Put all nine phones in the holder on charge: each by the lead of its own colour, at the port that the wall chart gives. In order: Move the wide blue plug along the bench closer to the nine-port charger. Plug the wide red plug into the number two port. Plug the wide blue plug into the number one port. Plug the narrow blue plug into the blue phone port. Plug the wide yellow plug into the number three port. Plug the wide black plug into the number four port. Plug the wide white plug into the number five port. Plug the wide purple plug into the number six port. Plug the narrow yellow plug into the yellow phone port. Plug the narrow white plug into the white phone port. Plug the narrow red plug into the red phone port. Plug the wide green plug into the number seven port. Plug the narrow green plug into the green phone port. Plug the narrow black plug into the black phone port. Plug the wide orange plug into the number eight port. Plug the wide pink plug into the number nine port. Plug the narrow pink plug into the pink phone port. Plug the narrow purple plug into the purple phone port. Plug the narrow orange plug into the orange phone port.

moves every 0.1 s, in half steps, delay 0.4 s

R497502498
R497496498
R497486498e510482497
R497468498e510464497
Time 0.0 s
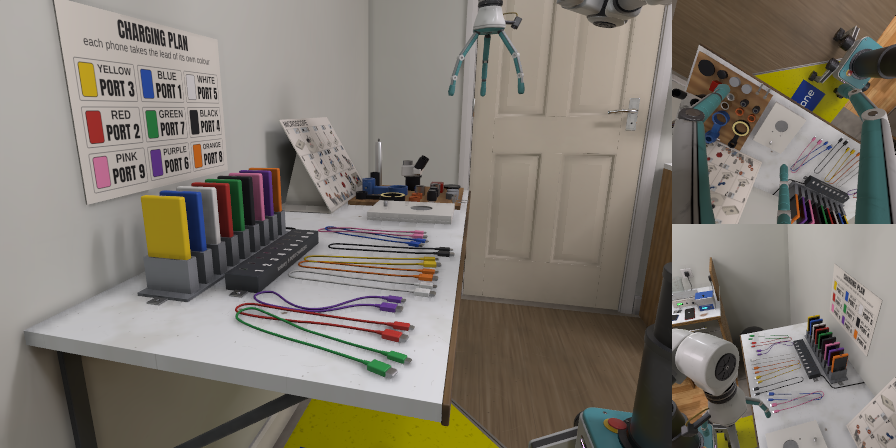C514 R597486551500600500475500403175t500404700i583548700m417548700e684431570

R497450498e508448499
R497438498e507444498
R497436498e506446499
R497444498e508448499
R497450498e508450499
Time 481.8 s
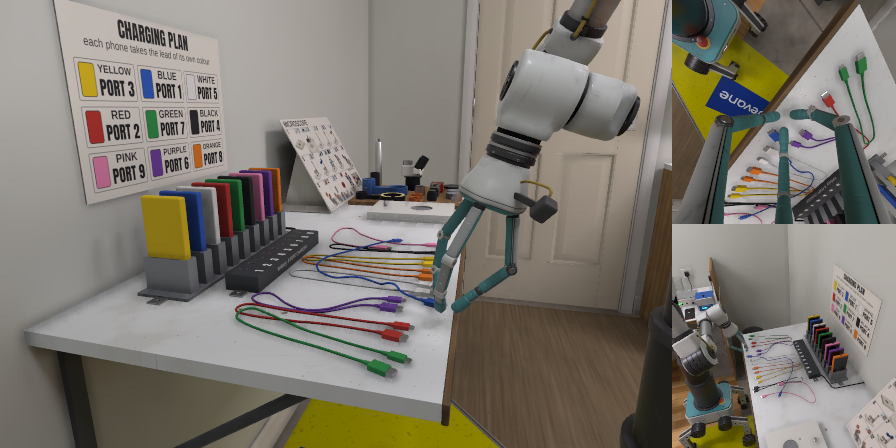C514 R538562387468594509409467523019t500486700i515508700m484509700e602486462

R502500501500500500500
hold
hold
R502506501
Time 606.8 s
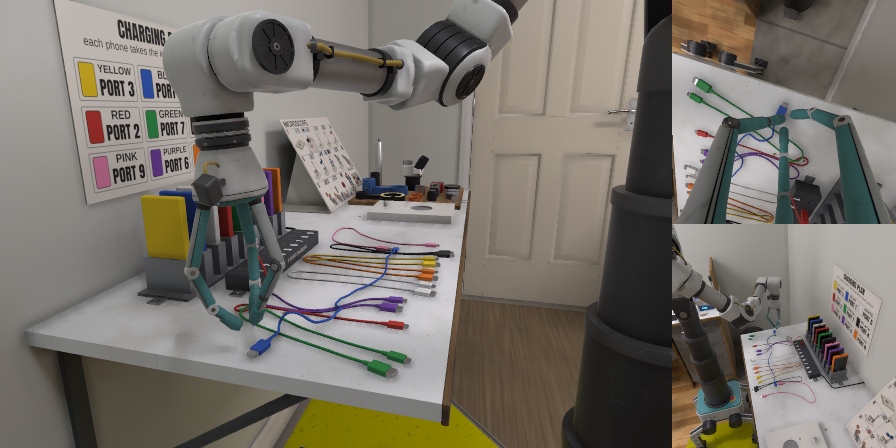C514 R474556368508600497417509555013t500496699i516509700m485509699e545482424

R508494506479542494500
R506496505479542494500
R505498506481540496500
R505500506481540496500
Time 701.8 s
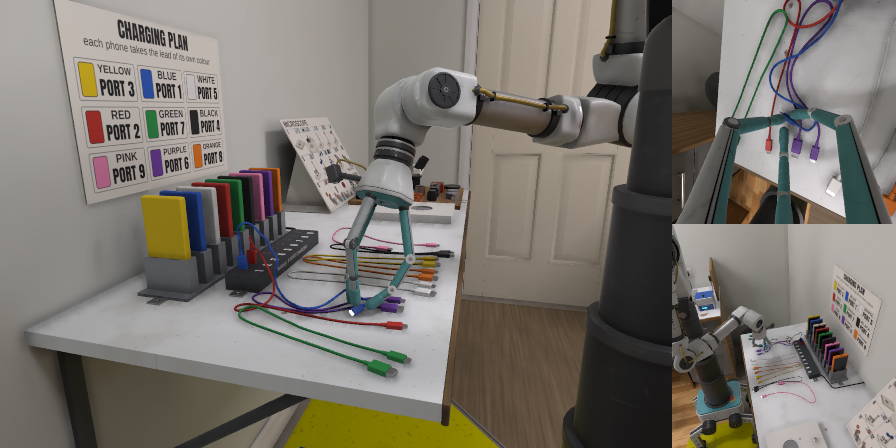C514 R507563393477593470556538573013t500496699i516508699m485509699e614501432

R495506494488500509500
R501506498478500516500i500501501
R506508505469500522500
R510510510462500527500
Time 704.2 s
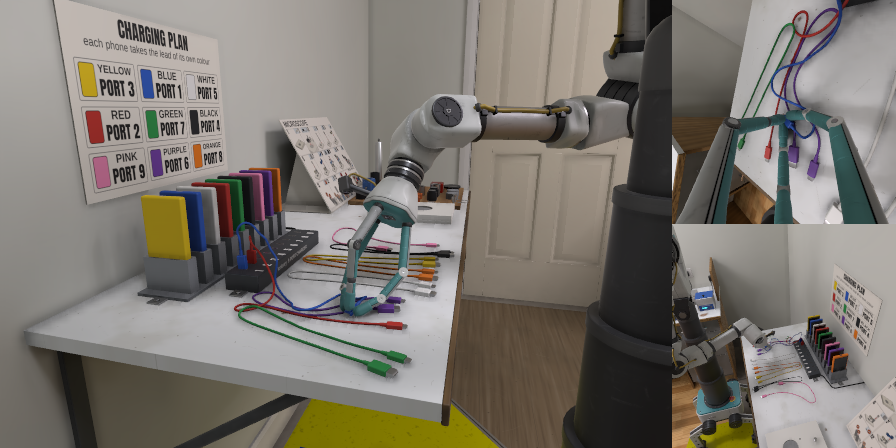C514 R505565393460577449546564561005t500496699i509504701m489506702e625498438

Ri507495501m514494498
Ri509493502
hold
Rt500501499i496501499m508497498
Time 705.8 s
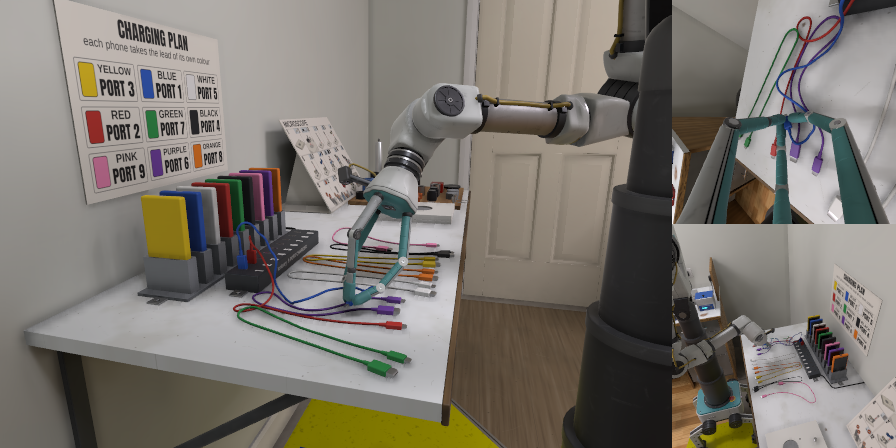C514 R505559393461577449546564561000t500496699i496507697m493498701e625498439

Rt500490501i507500501m498508498
Rt500488500m498507498
Rt500487500i502501500
Rt500487500
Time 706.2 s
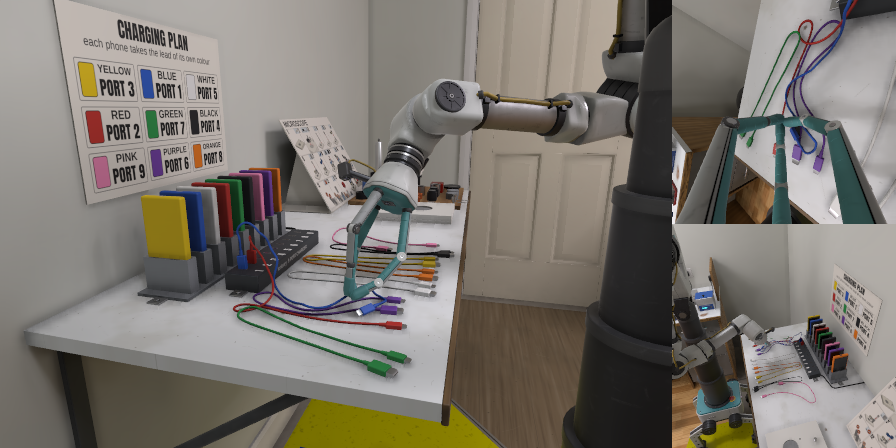C514 R505559393461577449546564561000t500495699i505505699m493498702e625498439

hold
hold
hold
hold
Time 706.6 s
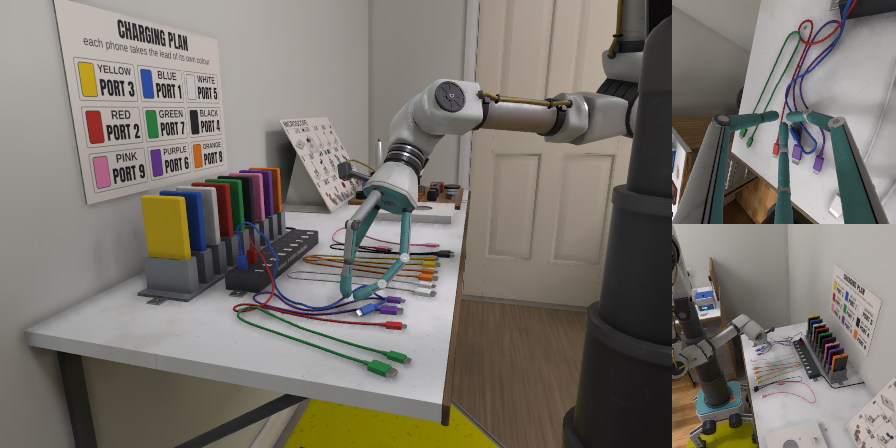C514 R505559393461577449546564561014t500481699i509505700m491505700e625498439

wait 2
R500496500510488500500
R500490500518476499500
R498484499528466499500
R498484499530464497500
R498486499531464498500
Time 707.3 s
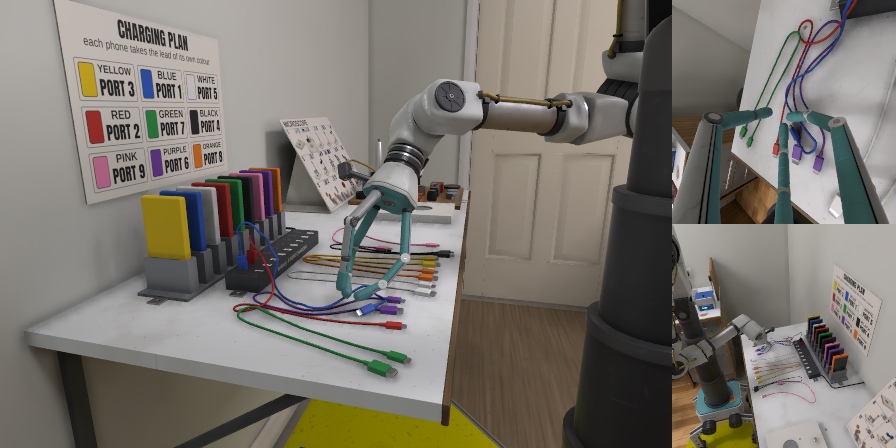C514 R505559393462577449546564562019t500473699i509506700m491505700e625498440

R501490498531464498500
R503494500531464498500
R504496498530464497500
R504500498530462497500
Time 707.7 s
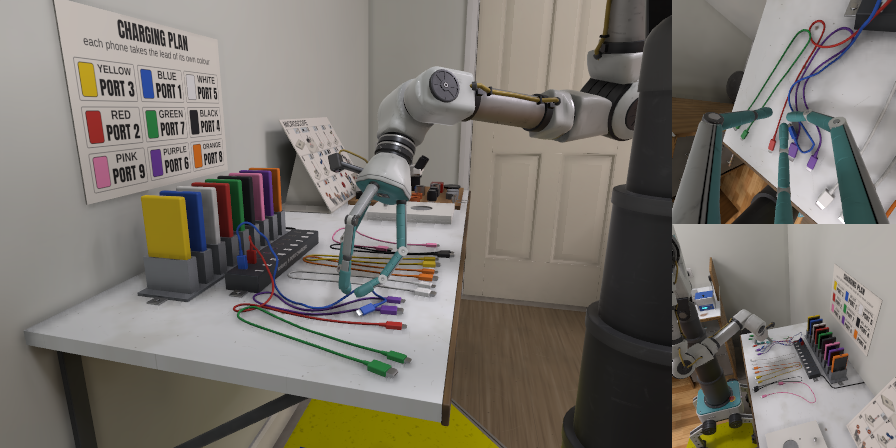C514 R505557393472586457532551580019t500473699i509506700m491505700e616498444

R504502498530462497500
R506502499531462498500
R506504499531464498500e441494508
R507504498531464498500
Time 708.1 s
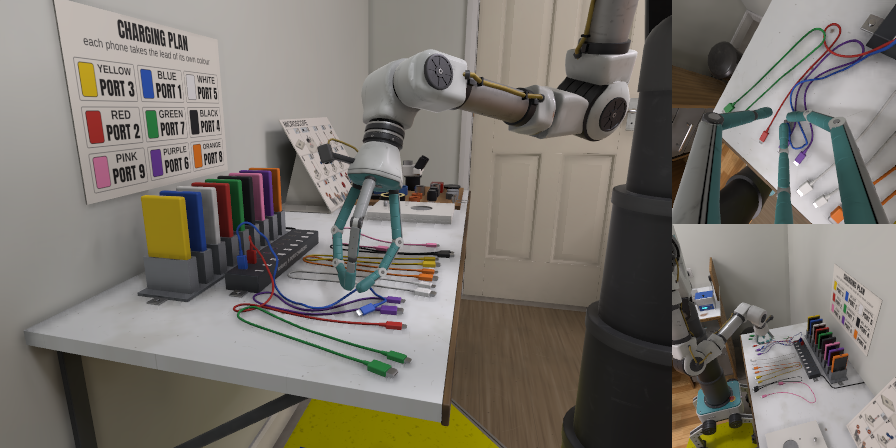C514 R506556393480592467516537592019t500473699i509506700m491505700e606498447

R506506499530464497500
R507506498530464497500
R508506499530464497500
R508508499531464498500
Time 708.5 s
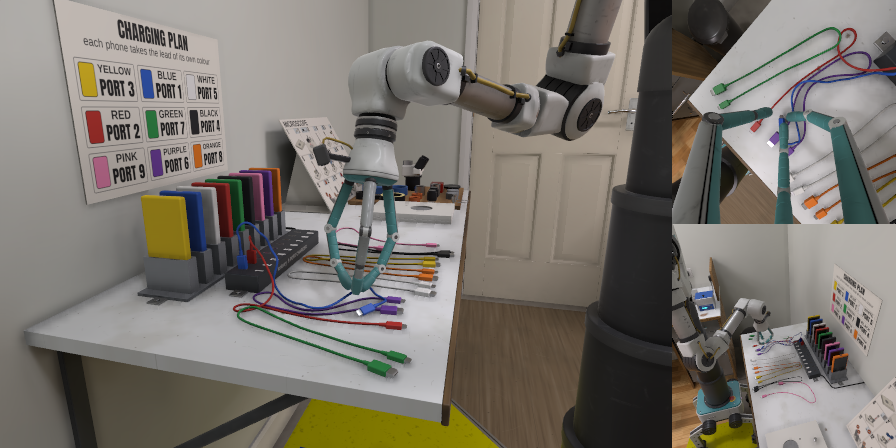C514 R507557394488598483492516598019t500473699i509506700m491505700e597497449

R508508499531464498500
R508508499531464498500
R508506499528466499500
R506504499520476500500
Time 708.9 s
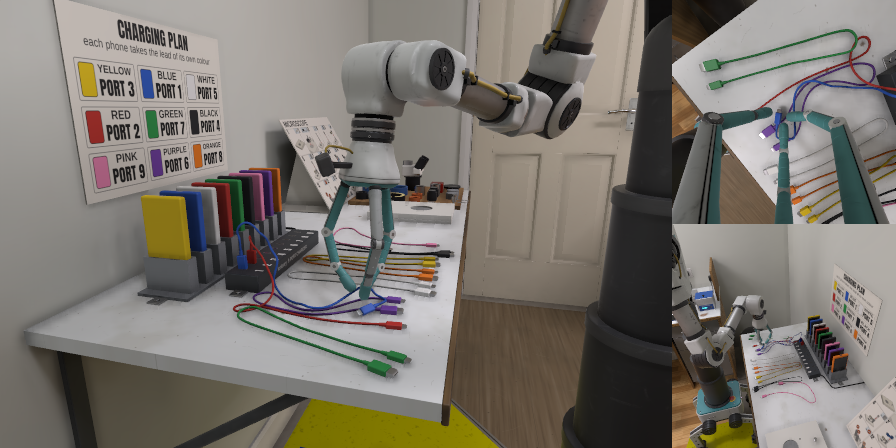C514 R508558394492600496473501596019t500473699i509506700m491505700e590496448

hold
R504502501503496500500
hold
hold
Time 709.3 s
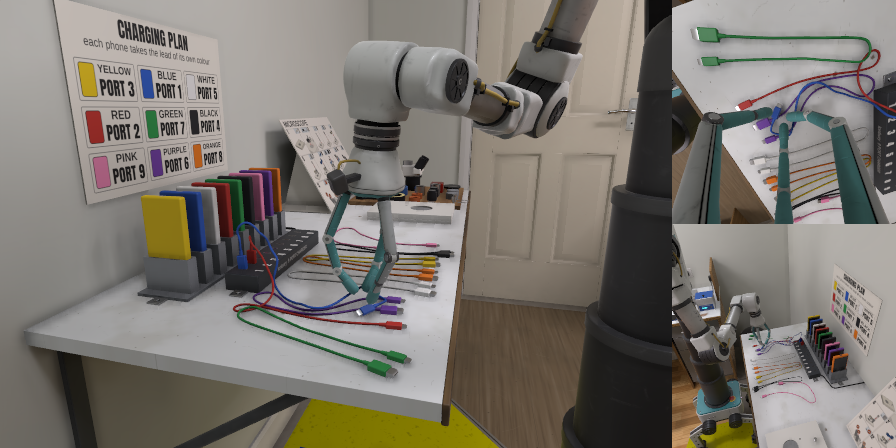C514 R509559395491599513454485587019t500473699i509506700m491505700e584496447

hold
hold
R502516501500496500500
R503528500500492500500e492496504
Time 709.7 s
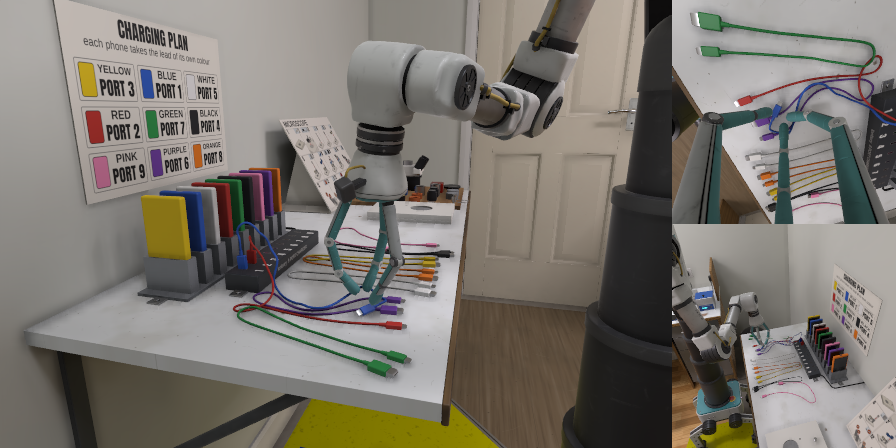C514 R509559395491598515451483585019t500473699i509506700m491505700e583496446

R503534500500492500500
R502530501
R502520501
hold
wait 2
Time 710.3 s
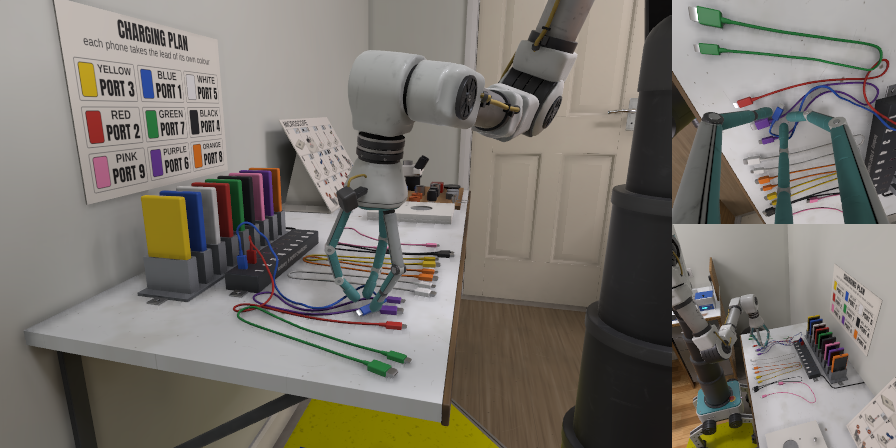C514 R509563395491598515448482583019t500473699i509506700m491505700e583495447

hold
Rt500506501
Rt500513501
hold
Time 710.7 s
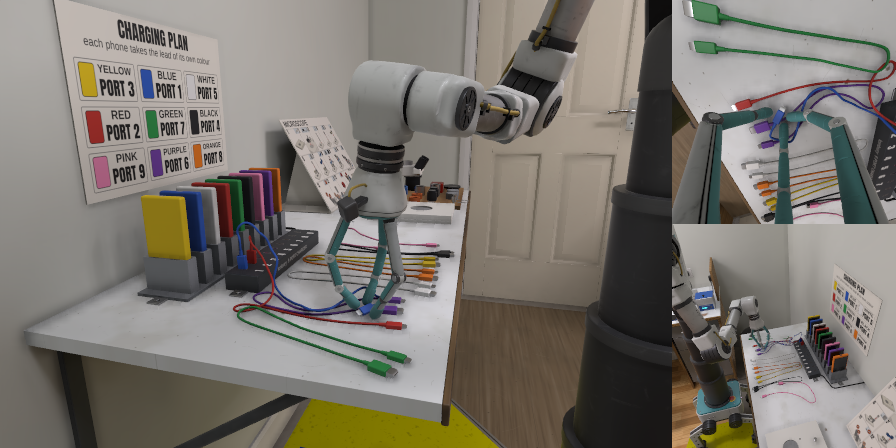C514 R509565395491598515447483583019t500474699i509506700m491505700e583495447

Rt500507500
hold
Rt500504499i500498500m500498499
Ri501496500m500497499
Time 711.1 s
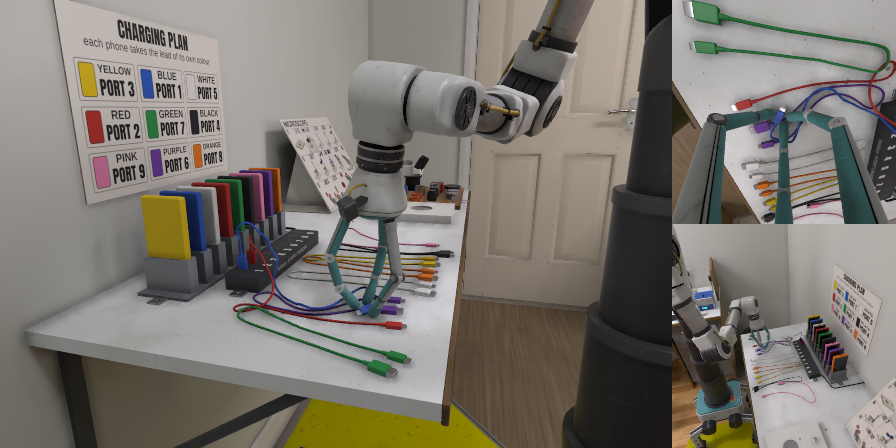C514 R509565395491599515447483583013t500483700i509506700m491506700e583495447

Ri501495499m500496498
Ri501495499m500495499
Ri500495499m500495499
hold
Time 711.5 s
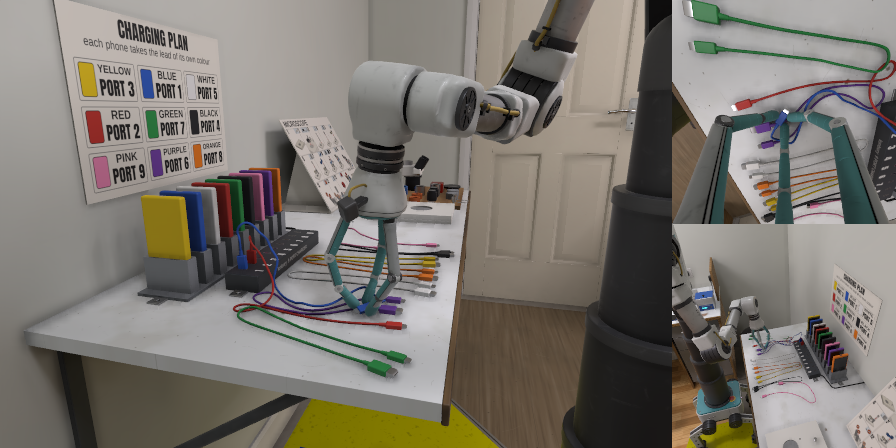C514 R509565395491598515447483583013t500484701i510506700m490506699e583495447

hold
Ri496498501m503499501
hold
Ri495497500m504498500
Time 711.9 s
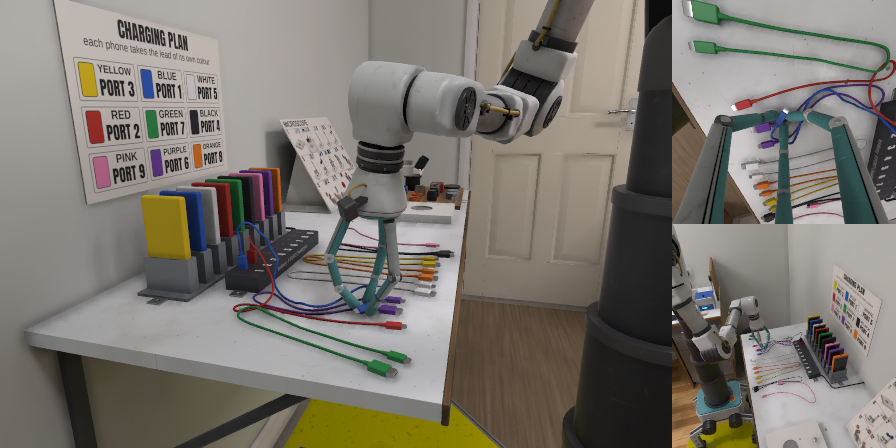C514 R509565395491598515447483583012t500484701i510505699m490505699e583495447

Ri494495499m505496500
Rt500511496i489492495m509493496
Rt500519493i481487490m518488491
R502494501t500525490i475483485m525484486
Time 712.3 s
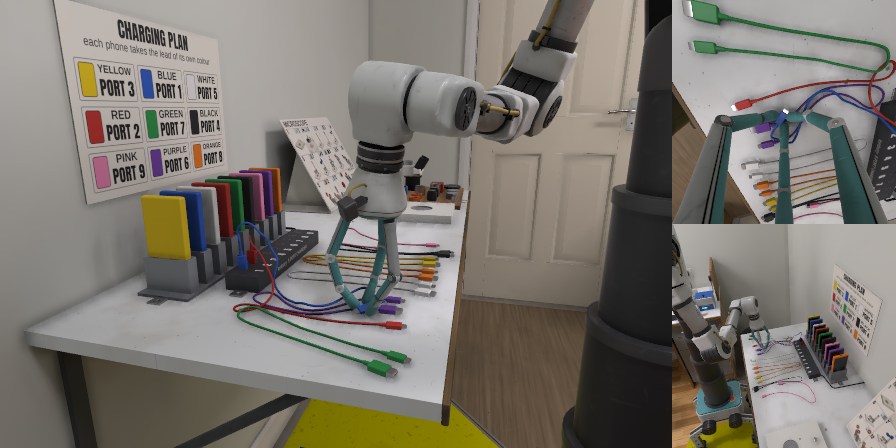C514 R509565395491598515447483583011t500484701i507506701m492506700e583495447

R503486502t500522491i477484486m522485487
R503480502t500519493i477485487m523486488
R503478502i477484487m523485487
R503476500
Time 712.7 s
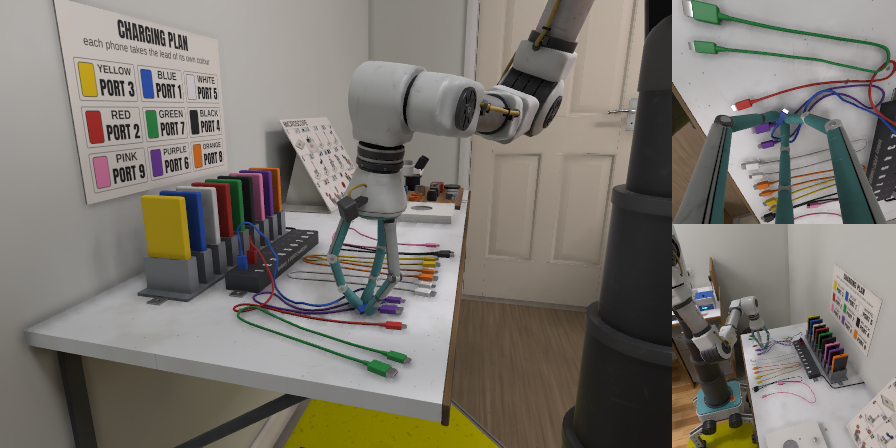C514 R509565395491598515447483583001t500490698i503504699m495504699e583495447

R502478501
Rt500520492
hold
R502498501
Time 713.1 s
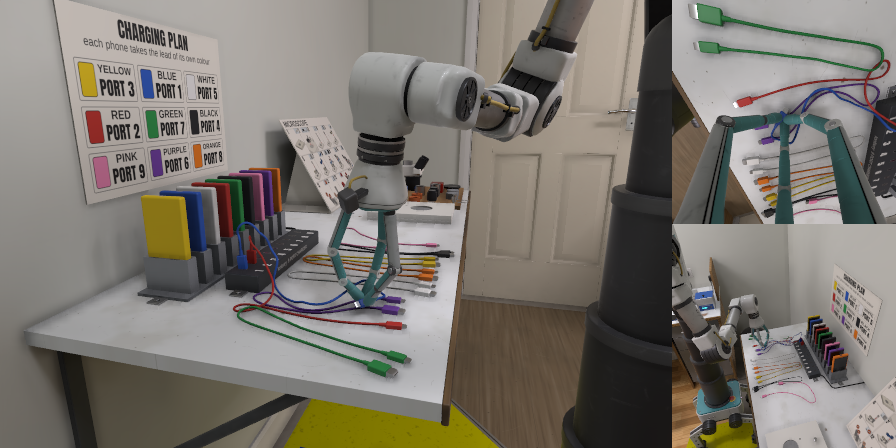C514 R509561395491598515447483583001t500490698i503504699m496503699e583495447

hold
hold
R506498495500484500500
R512492491500468500500
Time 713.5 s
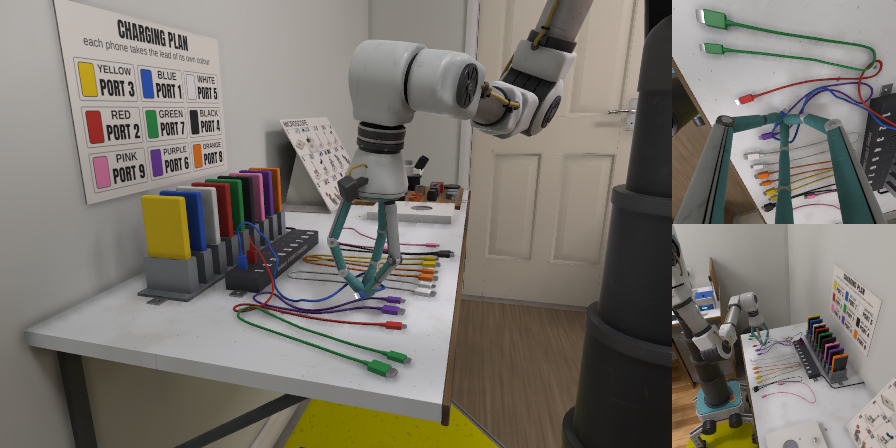C514 R509559395491598515447483583001t500490698i503504699m496503699e583495447

R517488488500456500500e486486529
R518486486500452500500e483484532
R516488485500452500500
R515488486498452499500
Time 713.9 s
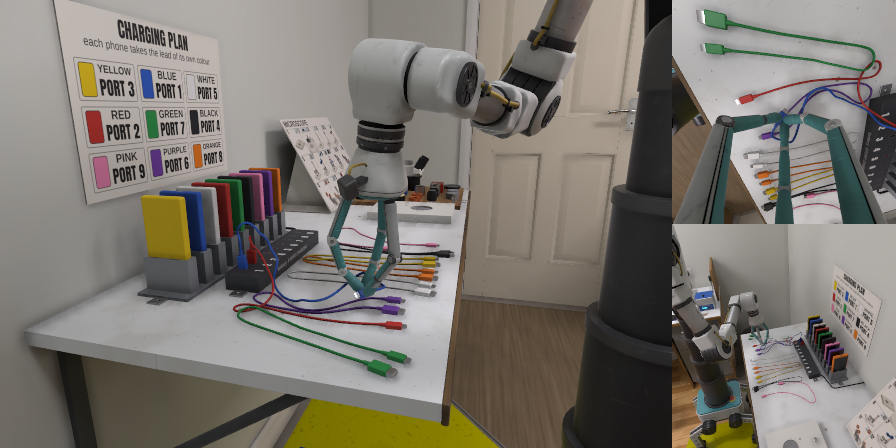C514 R510558394490598514444483581001t500490698i503504699m496504699e583495449

R515488486498452499500
R517488488498452499500
R515488486500452500500
R515488486500454500500
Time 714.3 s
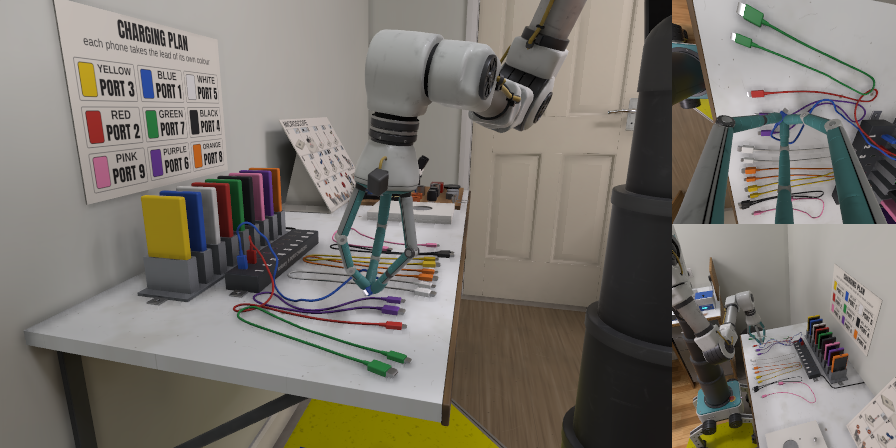C514 R512556392486598511424482562001t500490698i503504699m496504699e581492454

R516488485498454499500e481480526
R516488485498454499500e478478526
R518488486500452500500
R518488486500452500500
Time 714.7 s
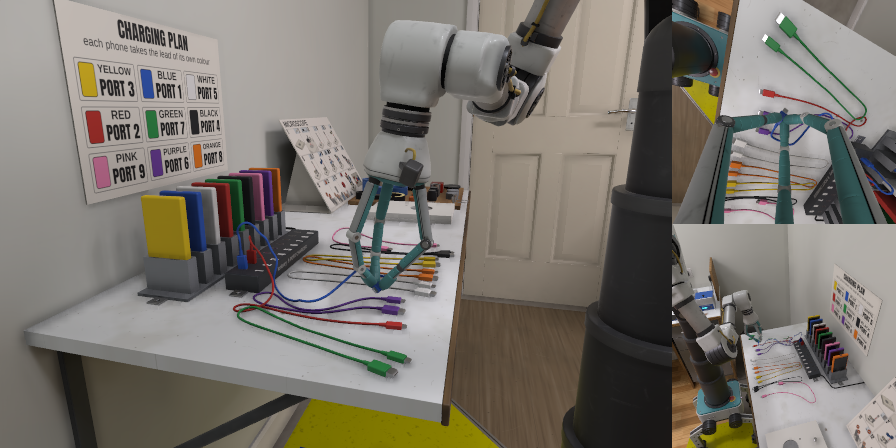C514 R514553389484599507409483538001t500490698i503504699m496504699e579489459

R519490484500452500500
R518490483498452499500
R519492484498452499500
R519490484498452499500
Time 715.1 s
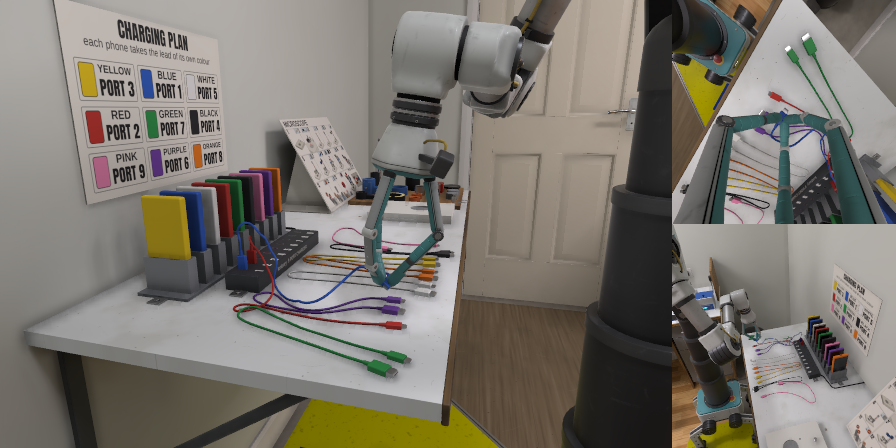C514 R517551385483599502402483507001t500490698i503504699m496504699e577486463

R520490483499454502500e475480516
R522492481499454502500
R523492480500454500500
R523494480500452500500
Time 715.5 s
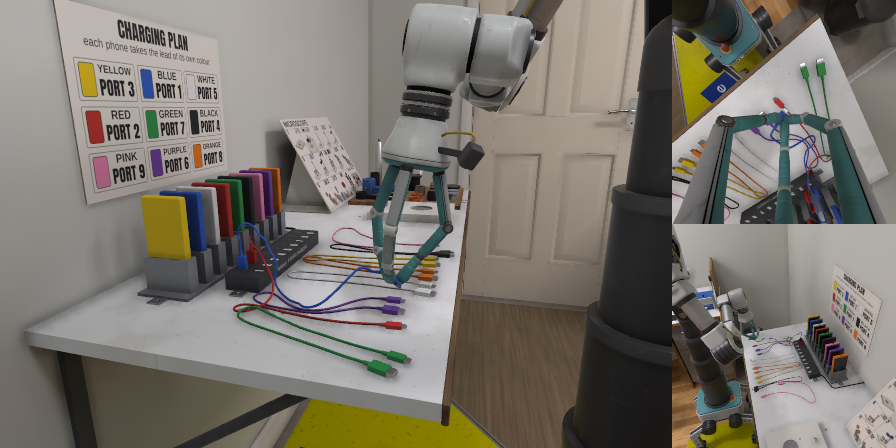C514 R520549382484599496404483479001t500490698i503504699m496504699e574483466

R523494480500452500500
R526494479498452499500
R526494479498452499500
R526494479498452499500
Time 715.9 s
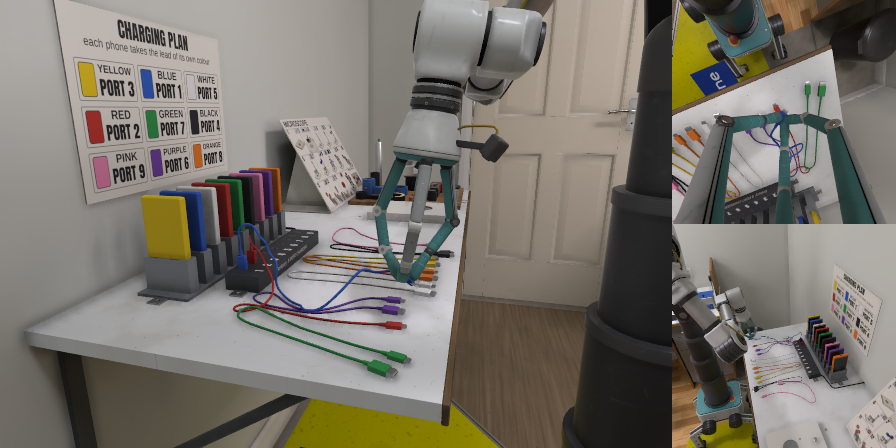C514 R523548379485599492412483456001t500490698i503504699m496504699e571480469

R523494480500452500500
R524494478500452500500
R524494478500454500500e462480497
R524494478500454500500
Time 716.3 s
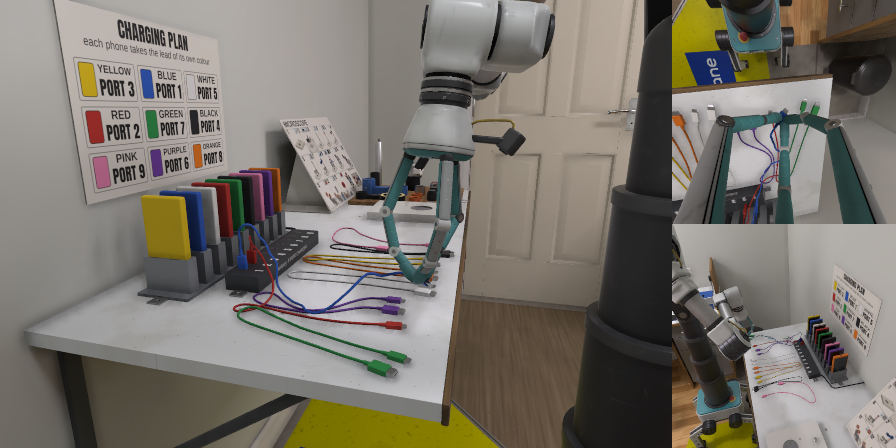C514 R527546375488599488428483433001t500490698i503504699m496504699e567478470

R521494478500454500500
R521494478500454500500
R516496485498468499500
hold
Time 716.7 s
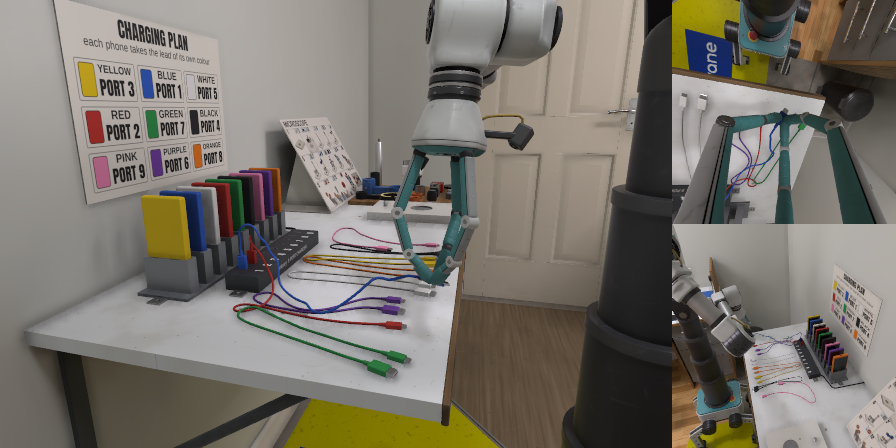C514 R531545370491598485450483415001t500490698i503504699m496504699e562475470

hold
R504502501500498500500
hold
hold
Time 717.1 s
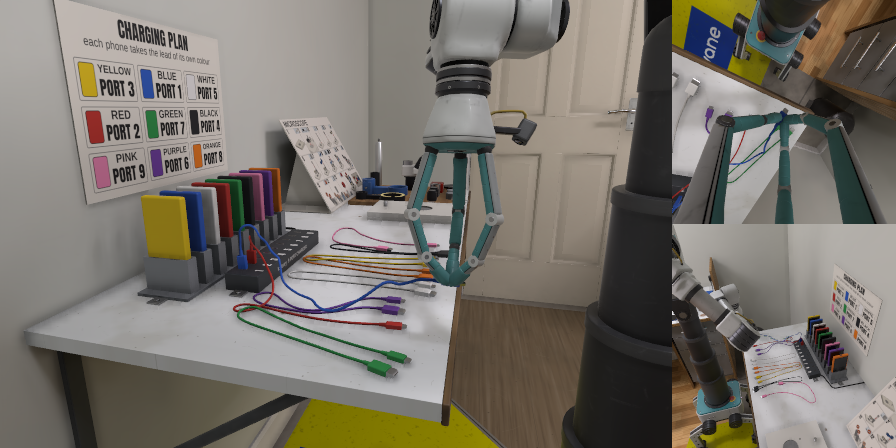C514 R534544367495598483471483406001t500490698i503504699m496504699e558473469

R492520501514500495500
R483540500526500489500
R474554495535498486500
R469558494538498483500
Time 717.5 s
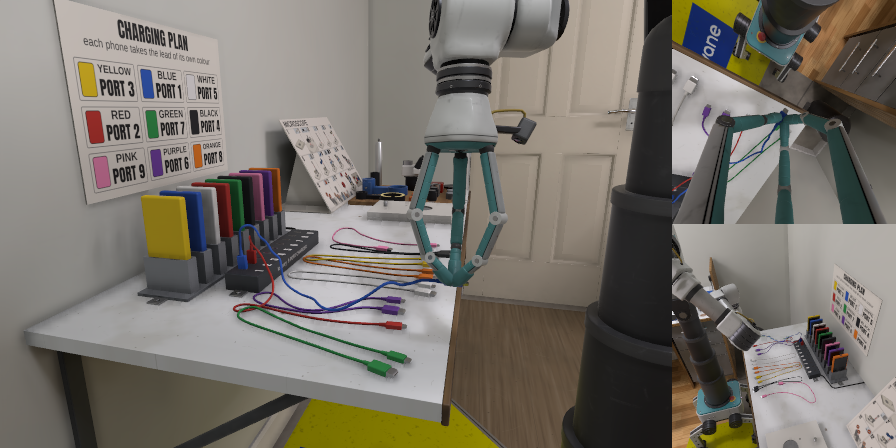C514 R534544367496598483472483406001t500490698i503504699m496504699e558473469

R471558496539498484500
R472558497536498485500
R477548500527498490500
R482538504518500493500
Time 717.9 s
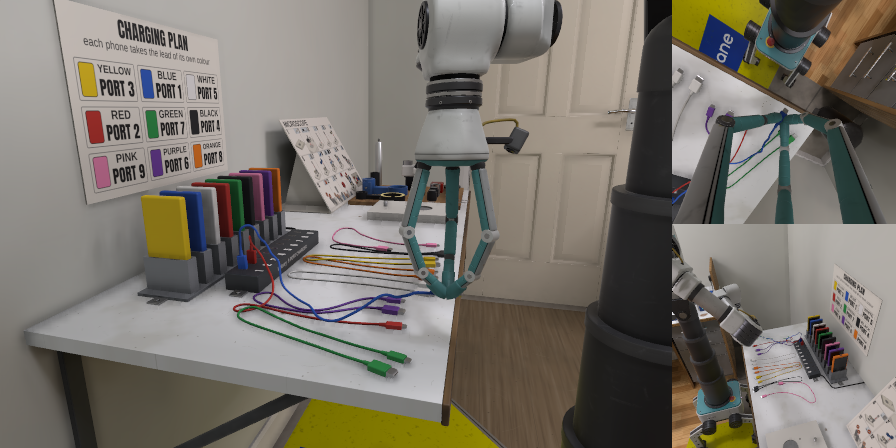C514 R531551367502600497472498404001t500490698i503504699m496504699e549474457

R487532508
R490530507
R488528506
R489524504
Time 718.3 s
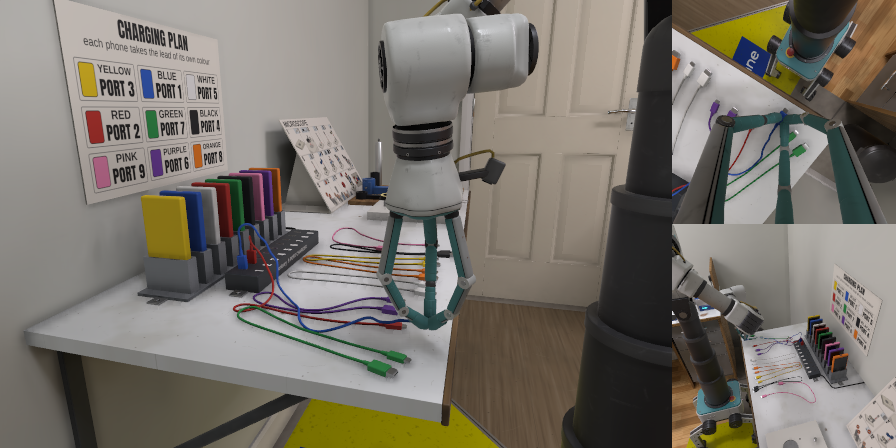C514 R526560368511598518474520406001t500490698i503504699m496504699e543475443

R493518502
R498510503
Rm523486488
hold
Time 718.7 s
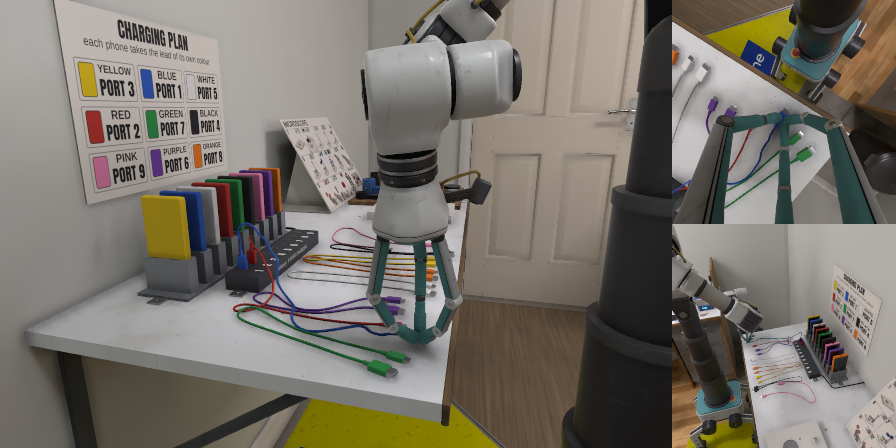C514 R524564369511597520474522406001t500490698i503504699m496504699e543476442

hold
Rt500494499i507502500m492504501
Rt500496498
Rt500496498i508503500m492504501
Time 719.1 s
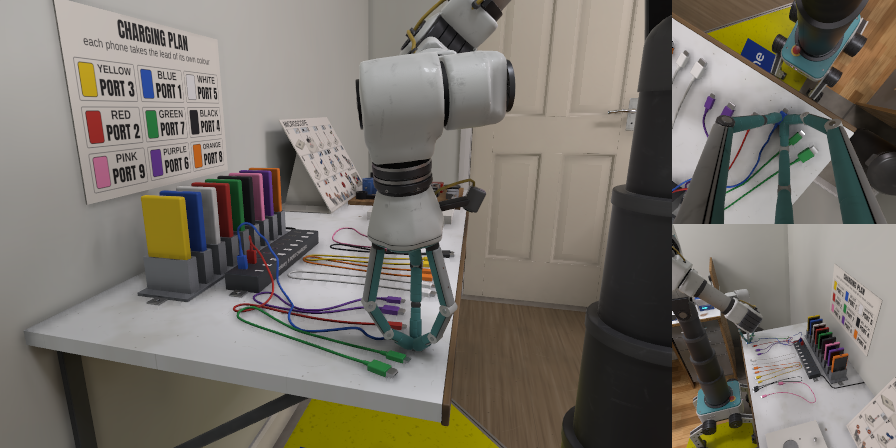C514 R524566369511597520474522406001t500490698i503504699m496503698e543476442

Rt500492501i509504502m490505503
Ri510506502m488506503
Rt500496502i511507503m488507504
Rt500501501i510507503m488507503
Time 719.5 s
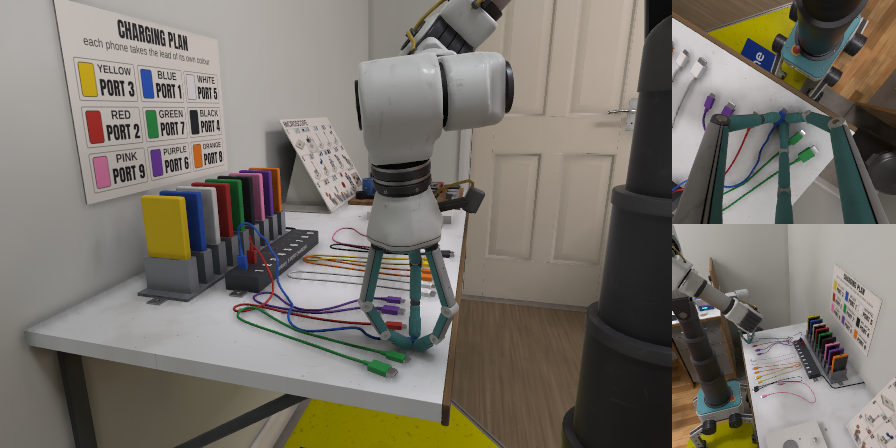C514 R523566369511597519474522406009t500486696i509505698m492505698e543476442

Ri506505503m490508503
Ri502504502
hold
hold
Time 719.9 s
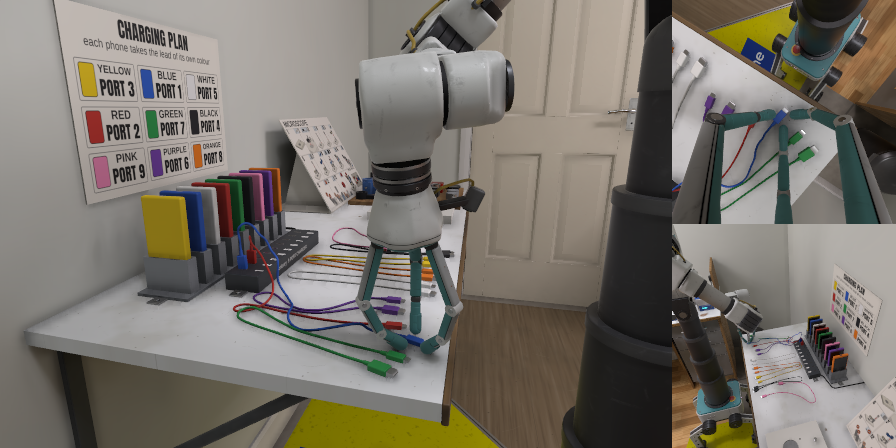C514 R523565369511597519474522406023t500480698i516509700m487507699e542476442

R503496500
R503486500
R502476501i496497499m504499500
R503472502i495495498m509495499
R503480502t500498501m507495499
hold
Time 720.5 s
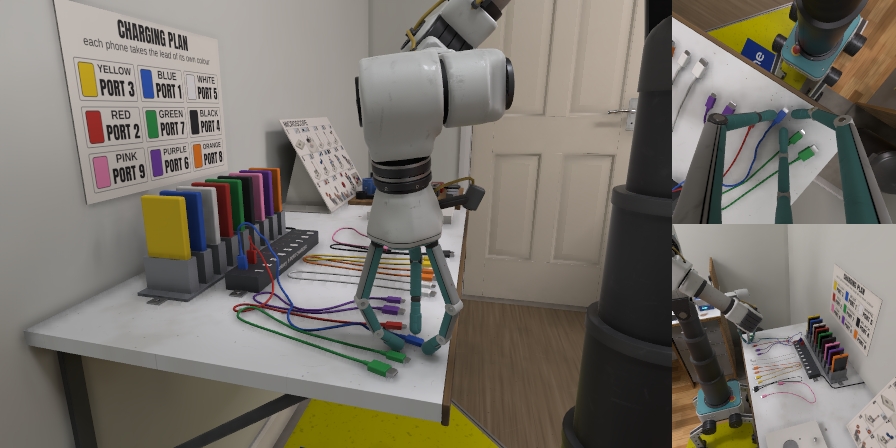C514 R523564369511598519474522406031t500481698i518512701m479513701e542476442

R502498501t500498501m499500500
Rt500499500
hold
Rt500506501
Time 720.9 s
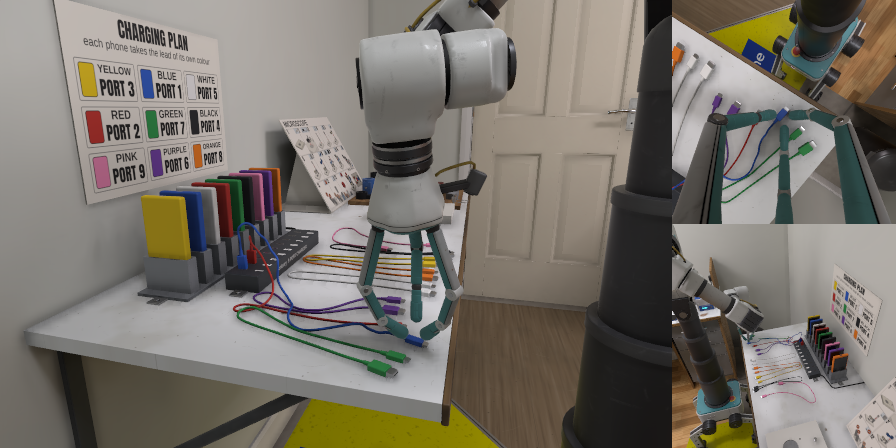C514 R524561369511598519474522406021t500479699i513507699m488507700e542475443

hold
Rt500507500
Rt500509499
Rt500509499
Rt500508499
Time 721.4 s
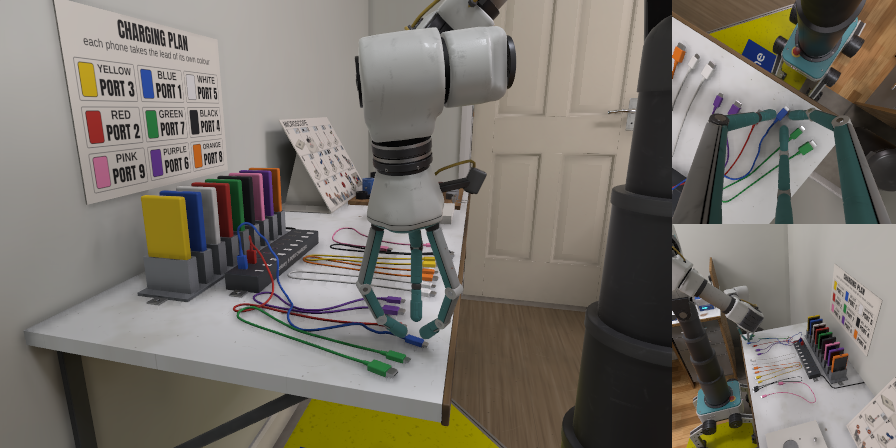C514 R524560369511597519474522406018t500484700i513507699m487508700e542475443

hold
hold
hold
hold
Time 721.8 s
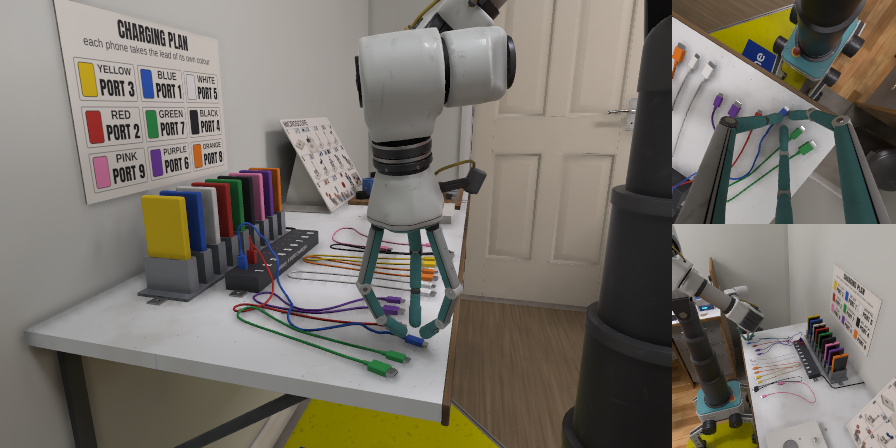C514 R524560369511597519474522406011t500495699i513507699m487508700e542475443

R500500503502514497500
R499498504506528492500e495500484
R496498505507540488500
R496498505508542486500
R496498505507544488500
R498498506507544488500
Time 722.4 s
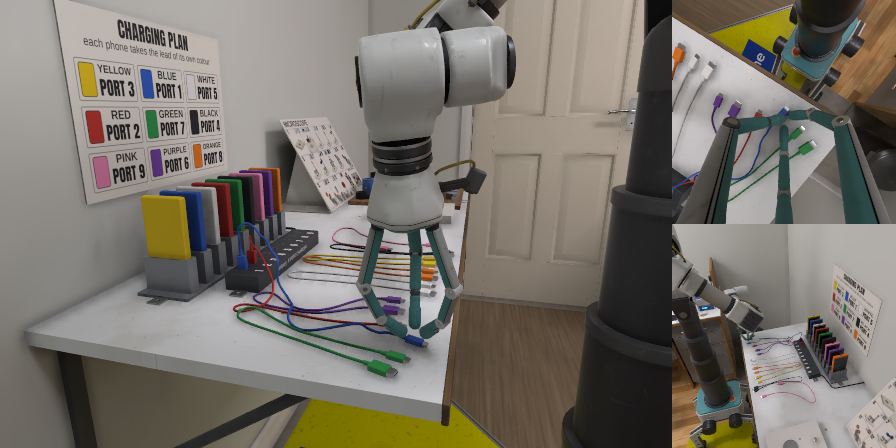C514 R523560369513597520470523407010t500496699i513507699m487508700e542475442

R498498506507544488500
R497498508508544486500
R498498506508542486500
R498498506507542488500e489492494
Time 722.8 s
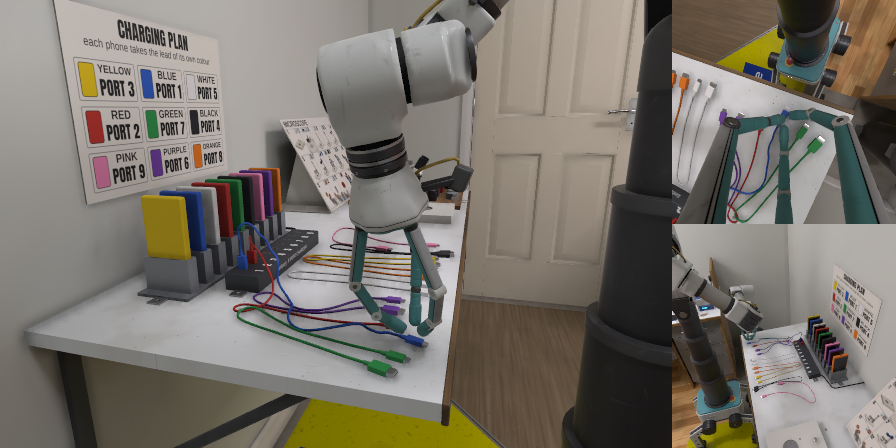C514 R523560370525595519450530419010t500496699i513507699m487508700e542476440

R498498506507542488500e482482501
R497498508507544488500
R497500508507544488500
R497500508507544488500
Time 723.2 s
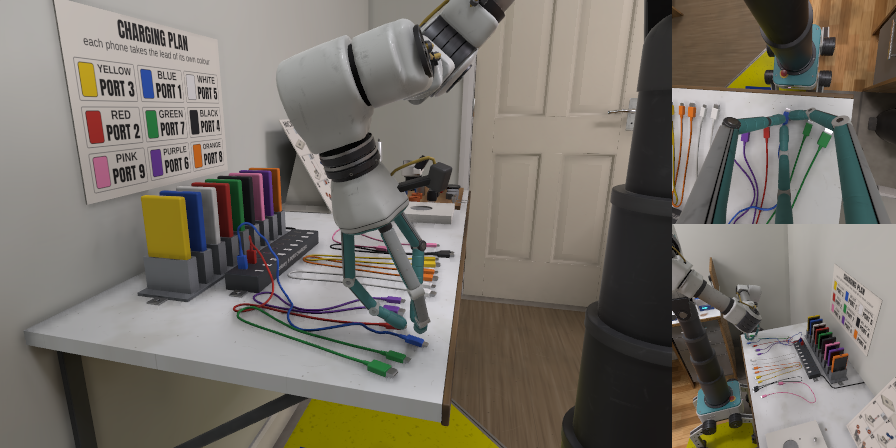C514 R524559371539591514432539438010t500496699i513507699m487508700e543477439

R498500509507544488500
R500500510507544488500
R500502510507542488500
R498502509507542488500
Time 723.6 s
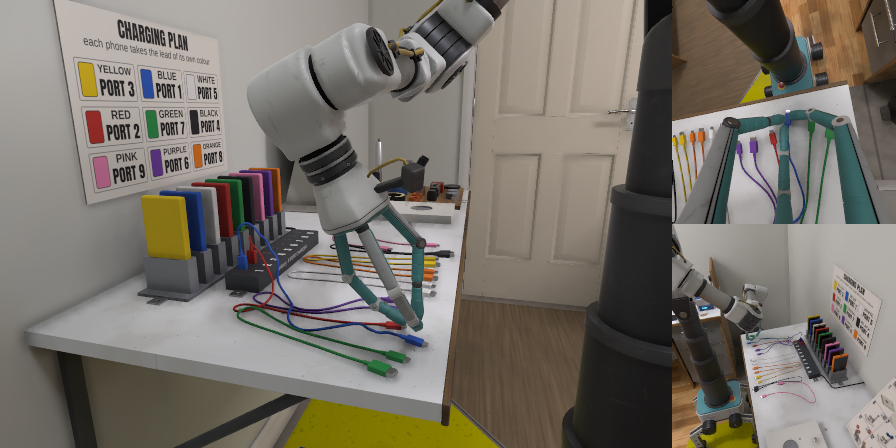C514 R523558371548587507422547459010t500496699i513507699m487508700e542476440

R500502507508542486500e504502505
R500504507508544486500
R501506508508544486500
R501508508507544488500
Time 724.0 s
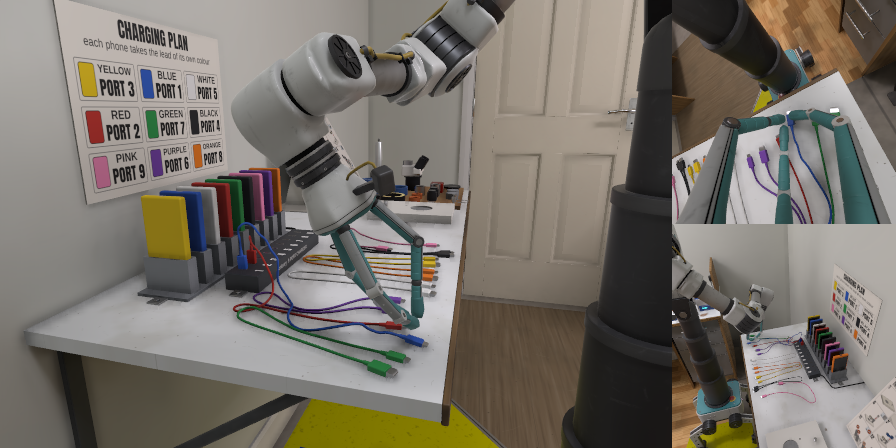C514 R523558372555584498418553479010t500496699i513507699m487508700e544478442

R502510507507542488500
R501512506507544488500
R504514505507544488500
R502514507508542489500
